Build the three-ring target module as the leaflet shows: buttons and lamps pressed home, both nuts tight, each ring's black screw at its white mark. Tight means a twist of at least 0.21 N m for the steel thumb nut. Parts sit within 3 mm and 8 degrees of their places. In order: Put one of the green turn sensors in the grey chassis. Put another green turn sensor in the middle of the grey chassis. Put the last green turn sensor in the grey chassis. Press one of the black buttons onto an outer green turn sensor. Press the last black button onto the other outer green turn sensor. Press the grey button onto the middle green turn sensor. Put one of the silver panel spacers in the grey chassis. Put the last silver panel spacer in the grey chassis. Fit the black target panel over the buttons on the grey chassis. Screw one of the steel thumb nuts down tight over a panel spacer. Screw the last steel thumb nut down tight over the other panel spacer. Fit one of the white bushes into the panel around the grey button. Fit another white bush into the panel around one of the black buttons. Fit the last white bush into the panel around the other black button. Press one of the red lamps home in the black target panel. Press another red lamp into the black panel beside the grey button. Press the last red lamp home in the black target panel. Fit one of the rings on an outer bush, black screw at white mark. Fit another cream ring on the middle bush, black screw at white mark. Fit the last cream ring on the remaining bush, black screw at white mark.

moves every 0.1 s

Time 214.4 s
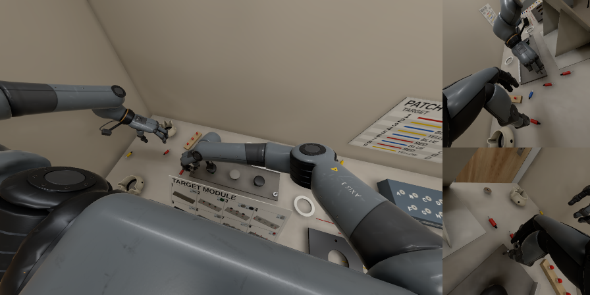C557 R461672324498600498400498499011t517533623i525562624m506560624r486543556e551584287 L419641348499600497400499492070t517496624i527410625m506410625r487460566e381538285 E517557

hold
R501502500
R500502500
R500502500
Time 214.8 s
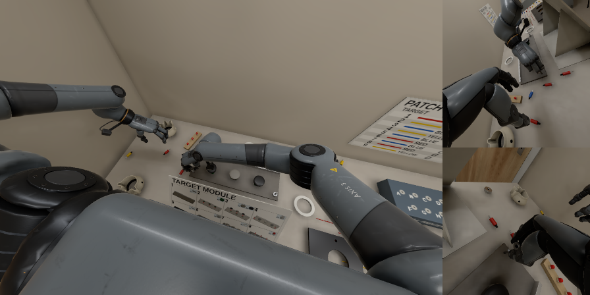C557 R461673324498600498400498499011t517533623i525562624m506560624r486543556e551585287 L419641348499600497400499492070t517496624i527410625m506410625r487460566e381538285 E517557

R500501500
R500501500
R500501500
R500502500
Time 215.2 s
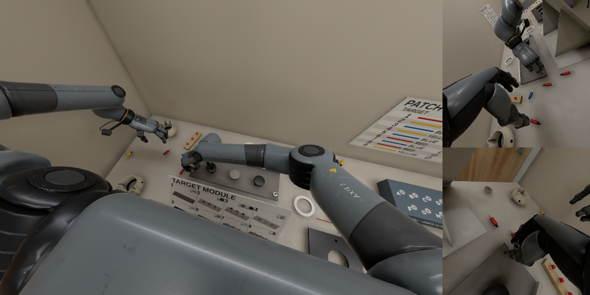C557 R461673324498600498400498499011t517533623i525562624m506560624r486543556e551585287 L419641348499600497400499492070t517496624i527410625m506410625r487460566e381538285 E517557

hold
R500502500
R500503500
R500504500
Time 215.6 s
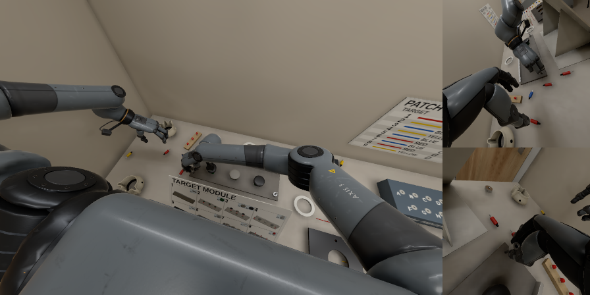C557 R461674324498600498400498499011t517533623i525562624m506560624r486543556e550586286 L419641348499600497400499492070t517496624i527410625m506410625r487460566e381538285 E517557

R500504500
R500504500e498507495
R500504500
R500505500
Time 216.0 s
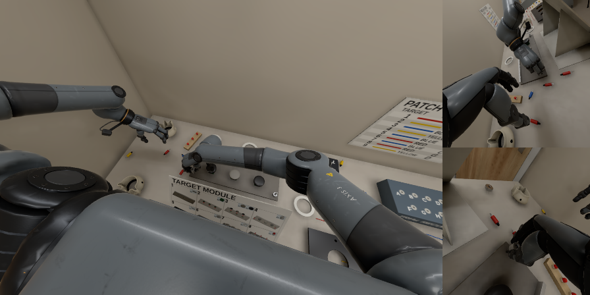C557 R461677324498600498400498499011t517533623i525562624m506560624r486543556e549588285 L419641348499600497400499492070t517496624i527410625m506410625r487460566e381538285 E517557

R500504500
R500504501
R500504501
R500504500
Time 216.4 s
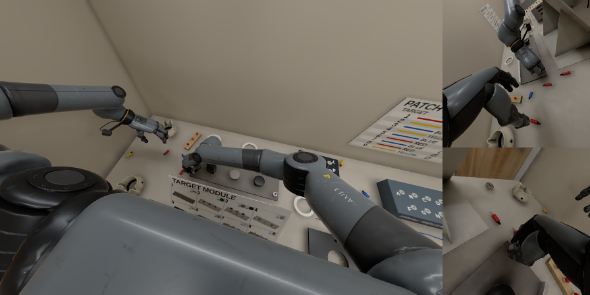C557 R461678324498600498400498499011t517533623i525562624m506559624r486543556e548589284 L419641348499600497400499492070t517496624i527410625m506410625r487460566e381538285 E517557

R500505500
R500505500
R499505500
R499504500
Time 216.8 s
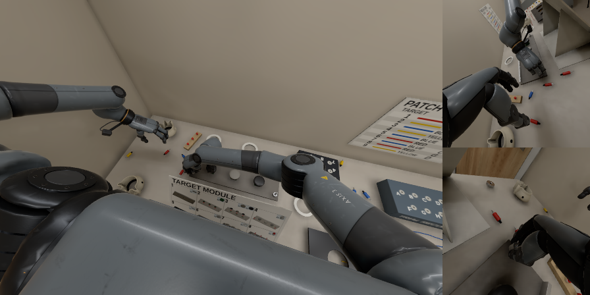C557 R461681324498600498400498499011t517533623i525561624m506559624r486543556e547591283 L419641348499600497400499492070t517496624i527410625m506410625r487460566e381538285 E517557

R500503501
R500503501
hold
R500502501
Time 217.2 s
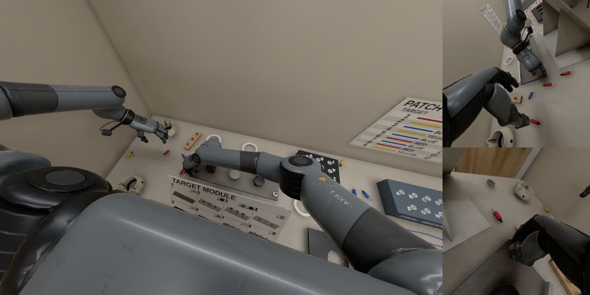C557 R461682325498600498400498499011t517533623i525561624m506559624r486543556e546591283 L419641348499600497400499492070t517496624i527410625m506410625r487460566e381538285 E517557

R500503501
Rt501513496m500496499
R500502500
hold
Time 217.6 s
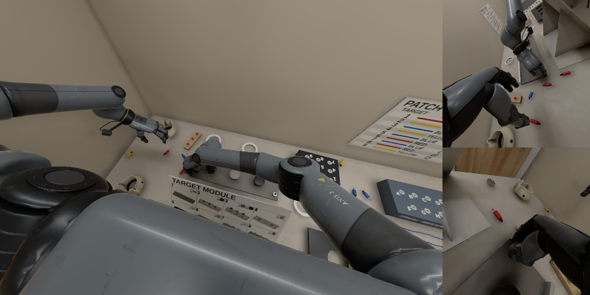C557 R461683325498600498400498499011t517533623i525561624m506559624r486543556e545592282 L419641348499600497400499492070t517496624i527410625m506410625r487460566e381538285 E517557

R500502501
hold
R500501501
R500502501
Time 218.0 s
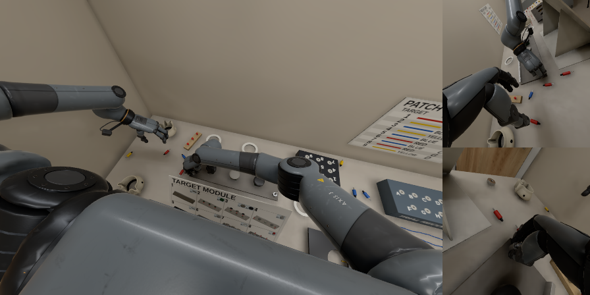C557 R461683325498600498400498499011t517533623i525561624m506559624r486543556e545592282 L419641348499600497400499492070t517496624i527410625m506410625r487460566e381538285 E517557

hold
R500502500
R500500500
hold
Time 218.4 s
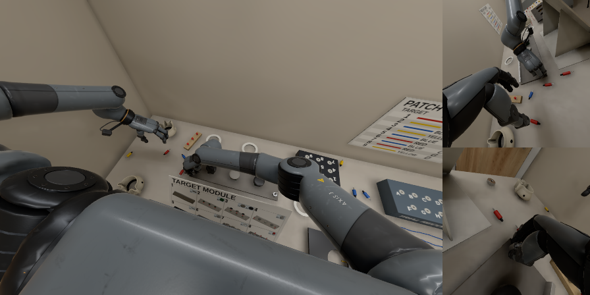C557 R461683324498600498400498499011t517533623i525561624m506559624r486543556e545592282 L419641348499600497400499492070t517496624i527410625m506410625r487460566e381538285 E517557

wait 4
Rt500506498i500496499m500498499
R500500500t500501500i500500501m500499500
Rt500499500i500501500m500501500
Rt500499500i500502500m500502500
Rt500498500i500502499m500503500
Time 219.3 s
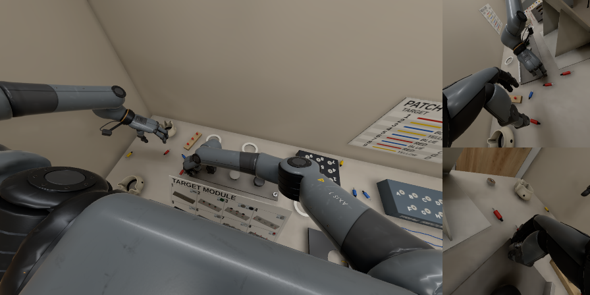C557 R461683324498600498400498499015t517530624i525563625m506561624r486543556e545592282 L419641348499600497400499492070t517496624i527410625m506410625r487460566e381538285 E517557

Rt500498500i500503500m500503500
Rt500492500i501508500m500510500r500499504
Rt500489500i501511500m500512500r500499505
Ri501508500m500510500r500499505
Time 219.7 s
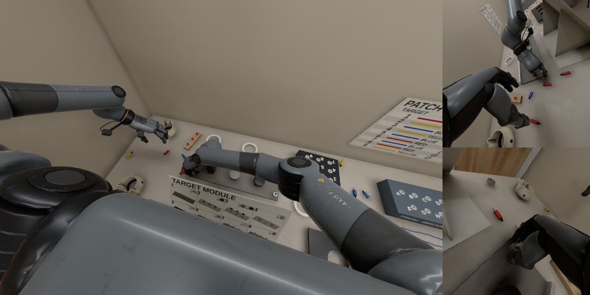C557 R461683324498600498400498499034t517522624i526572624m506571624r487542560e545592282 L419641348499600497400499492070t517496624i527410625m506410625r487460566e381538285 E517557

Rr500499505
Rm500502500r500499505
R500498500r500499504
R500488500
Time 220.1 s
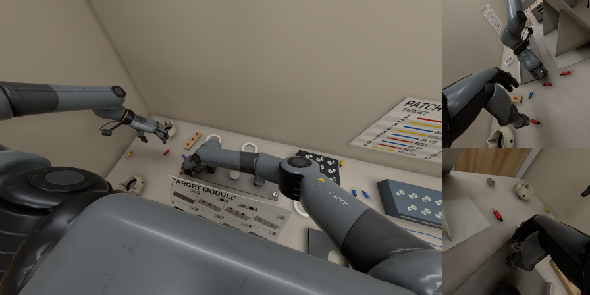C557 R461683324498600498400498499039t517519624i526574624m506575625r487540565e545592282 L419641348499600497400499492070t517496624i527410625m506410625r487460566e381538285 E517557

R501477500r500500501
R504468500r500500501
R509463500500501501500
R520468500500502501500
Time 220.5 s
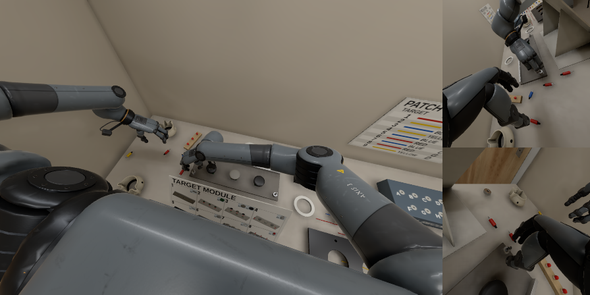C557 R464668324497600498400497500040t517519624i526574624m506575625r487540567e555586286 L419641348499600497400499492070t517496624i527410625m506410625r487460566e382538285 E517557

R531477500500502500500e538483505
R541485501499503500500
R548490501499504500500
R550493501499504500500
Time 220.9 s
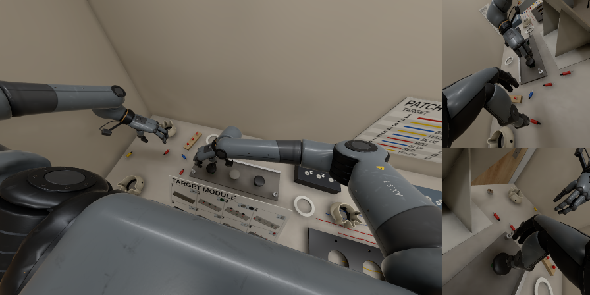C557 R482661325497600498400497506040t517519624i526574624m506575625r487540567e574579286 L419641348499600497400499492070t517496624i527410625m506410625r487460566e381538284 E517557

R550493501500503500500e540488488
R550492501500503500500
R551491501499504500500
R550491499499504500500
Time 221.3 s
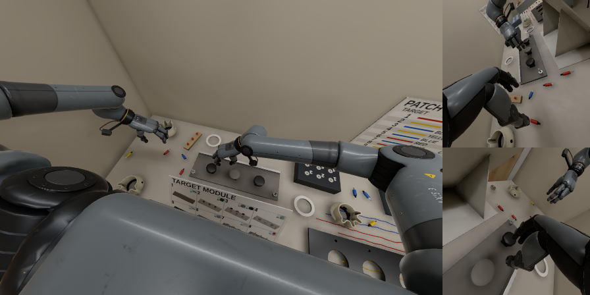C557 R502658325496600499401497510040t517519624i526574624m506575625r487540567e591574279 L419641348499600497400499492070t517496624i527410625m506410625r487460566e381538285 E517557

R549492498499504500500e532485480
R548494494499506499500
R549495491500507499500
R549497489500507500500
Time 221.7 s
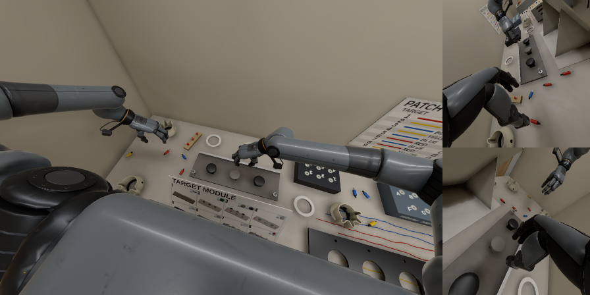C557 R523655322497600499402497519040t517519624i526574624m506575625r487540567e606568268 L419641348499600497400499492070t517496624i527410625m506410625r487460566e381538285 E517557

R547497489500507500500
R548498488499507500500e522485471
R549498488499507500500
R549498488499507500500
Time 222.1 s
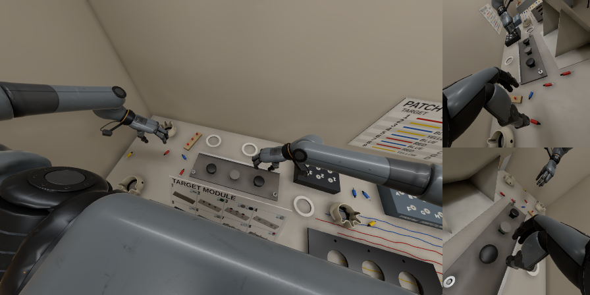C557 R545654318496600499405497530040t517519624i526574624m506575625r487540567e616563254 L419642348499600497400499492070t517496624i527410625m506410625r487460566e381539285 E517557

R548498488499507500500
R548498488500508500500
R548498488500508499500
R542498489500506499500e507487478
